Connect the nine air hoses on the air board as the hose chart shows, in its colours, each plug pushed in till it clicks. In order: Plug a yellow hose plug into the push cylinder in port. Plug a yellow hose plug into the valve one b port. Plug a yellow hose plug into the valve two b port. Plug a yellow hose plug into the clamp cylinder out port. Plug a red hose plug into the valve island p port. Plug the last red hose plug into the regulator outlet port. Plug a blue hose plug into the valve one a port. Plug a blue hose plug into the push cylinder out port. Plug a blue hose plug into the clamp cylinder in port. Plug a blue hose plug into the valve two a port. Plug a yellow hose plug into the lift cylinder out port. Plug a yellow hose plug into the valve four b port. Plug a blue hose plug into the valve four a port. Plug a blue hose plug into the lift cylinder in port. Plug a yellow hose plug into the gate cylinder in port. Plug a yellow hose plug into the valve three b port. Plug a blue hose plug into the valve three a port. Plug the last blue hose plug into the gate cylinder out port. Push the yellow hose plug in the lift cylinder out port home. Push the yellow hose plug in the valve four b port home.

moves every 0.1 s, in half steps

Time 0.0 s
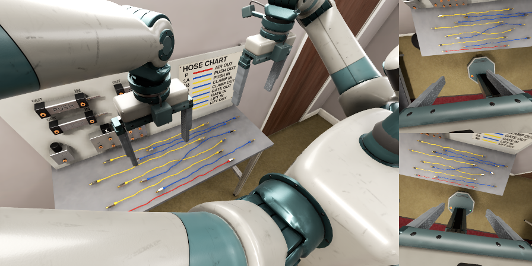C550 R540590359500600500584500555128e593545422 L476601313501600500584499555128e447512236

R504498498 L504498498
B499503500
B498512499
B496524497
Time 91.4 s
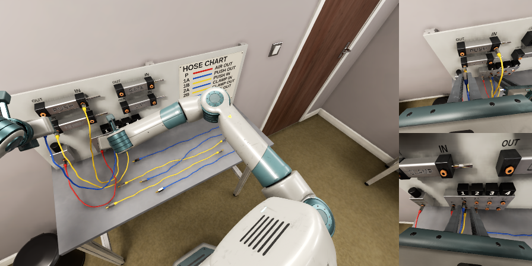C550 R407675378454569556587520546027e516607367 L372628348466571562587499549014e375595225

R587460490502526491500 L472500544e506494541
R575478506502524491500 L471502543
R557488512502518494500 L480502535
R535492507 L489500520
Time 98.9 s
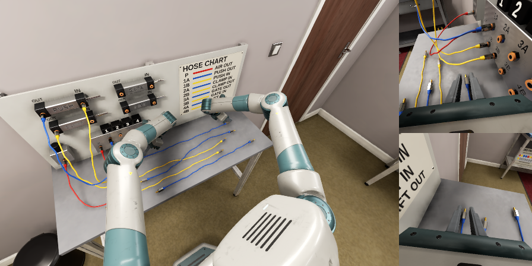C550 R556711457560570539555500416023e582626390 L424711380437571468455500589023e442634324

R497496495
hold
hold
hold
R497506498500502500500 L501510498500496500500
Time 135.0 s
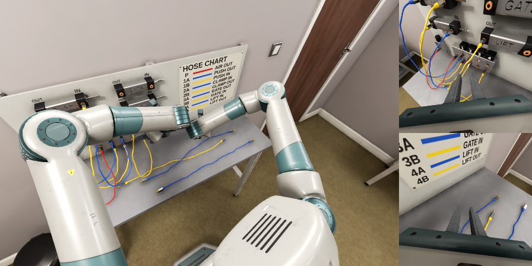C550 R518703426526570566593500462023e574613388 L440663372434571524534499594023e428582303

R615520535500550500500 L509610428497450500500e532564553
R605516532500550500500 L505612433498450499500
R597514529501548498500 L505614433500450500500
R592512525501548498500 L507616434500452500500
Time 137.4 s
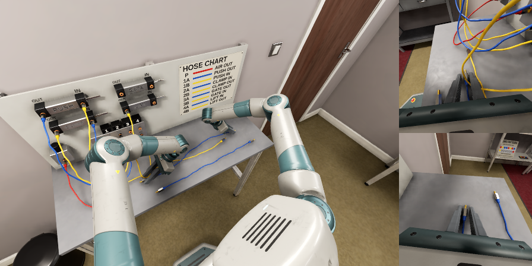C550 R562719439566570527538500407023e585629390 L440719350437571468455500589023e433624321

hold
hold
R500502497500500500476 L500504497500500500476
hold
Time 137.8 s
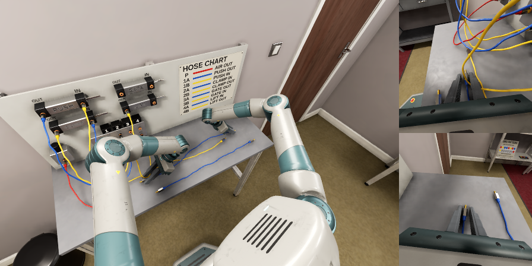C550 R561719439566570527538500407019e585629390 L440719350437571468455500589019e434624321

hold
hold
R500500497 L500502497
R497484498 L501488498
R495466496499498502500 L502468501500502497500
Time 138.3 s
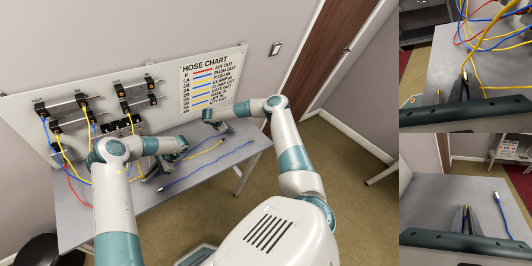C550 R561719439566570527538500407014e585629390 L440719350437571468455500589014e434624321

R491436498500490500500e509458495 L502440507498506496500e501458496
R487416500500480500500 L503420510495512496500e502442491
R480404512500472500500 L507420508492522497500
R473406524500466500500 L509432505491528498500
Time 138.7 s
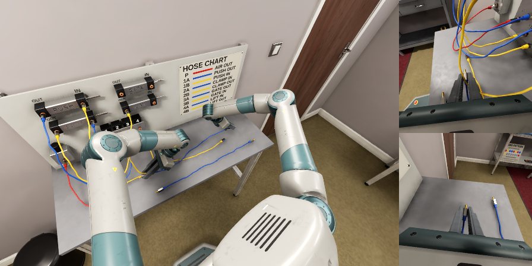C550 R560708440563570533546500411014e588621389 L441709352436571471460503592014e434616319

R465416534500462500500 L510454500491534498500
R460428534500462500500 L512472497491536498500
R458436530501460498500 L514482496491538498500
R458442523501462498500 L512486497491538498500
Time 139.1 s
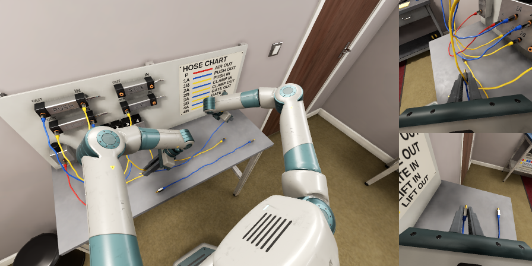C550 R553696445555571545564500423014e590613388 L443703352432571480479508598014e434610318

R465452515503466500500 L510488500493532499500
R474464507502474501500 L507492501494524498500
R483478502 L504494501496514499500
hold
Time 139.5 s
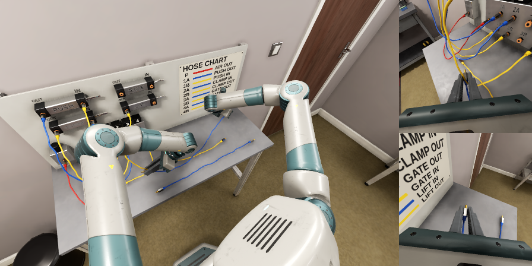C550 R549690447546570554575500434014e593609387 L444702353430571488495511599014e434607318

hold
hold
hold
hold
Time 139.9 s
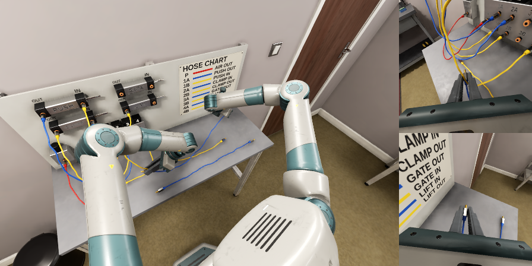C550 R548689448546570554576500435014e593609386 L444702353430571488496512599014e435607318

hold
R500496497
R498496496 L495498496
hold
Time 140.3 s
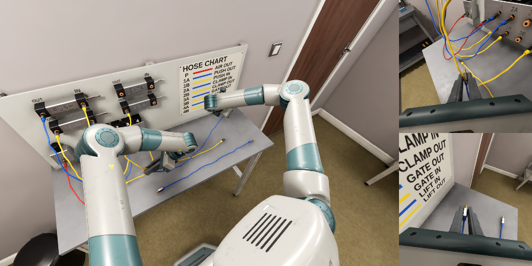C550 R548689448546570554576500435014e593609386 L444702353430571488496512599014e434607318

hold
hold
hold
R495490496500494500500 L501496498500506500500
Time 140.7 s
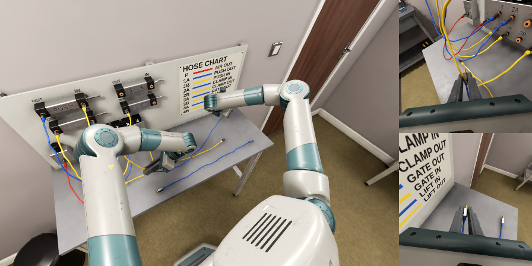C550 R548689447546570554576500435014e593609386 L444702353430571488496512599014e434607318

R487480494500486500500 L503494502497514500500
R475464490500474500500 L507488508496526499500
R467454484500464500500e529484490 L509482515494534501500
R461446479500458500500e539492490 L510478523492540501500
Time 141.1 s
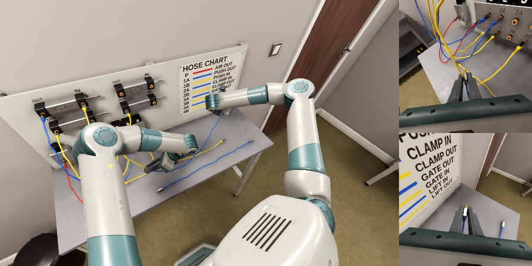C550 R544684446537570560585500447014e596607385 L445700355429571497510515598014e434605317

R457442476500456500500e543492488 L509474527490544503500
R453442473500456500500 L509470533490544503500
R449444467500454500500 L508468537490544503500
R446444462500454500500 L506466541489544504500
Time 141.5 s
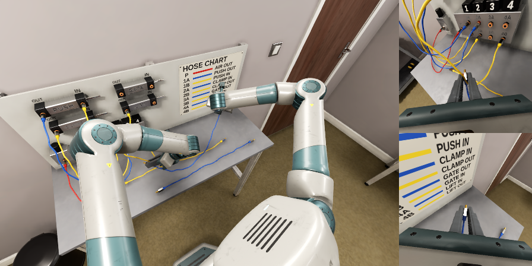C550 R537675442521571568595500470014e603604383 L446695361429570510533521592014e435601316

R444446458500454500500 L505464545489544504500
R442446457500454500500 L503460551491544505500
R440448457500454500500 L501454557489544507500
R432452456500454500500 L499450563491544508500
